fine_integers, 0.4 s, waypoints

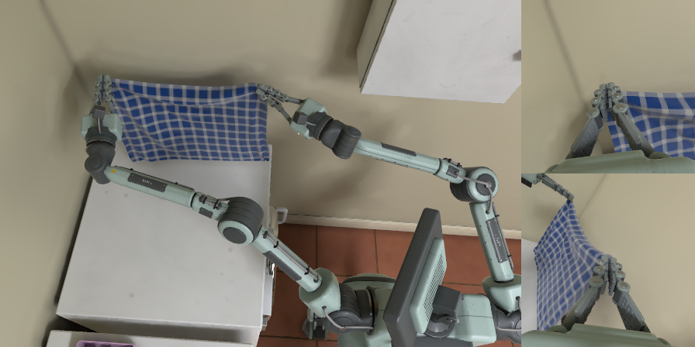R 549 435 1235, 59 81 -7, 73 -49 46, 2. L 545 838 1234, 98 18 4, 18 -98 0, 2. Camera -124 434 2070, 47 0 -88, 6 -100 3
54910,43494,123508,-15851,-13720,-19029,170,54514,83762,123403,-20877,-1897,-21629,159

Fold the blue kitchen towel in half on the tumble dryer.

54898,43484,123520,-15849,-13726,-19041,0,54497,83766,123420,-20870,-1894,-21631,66
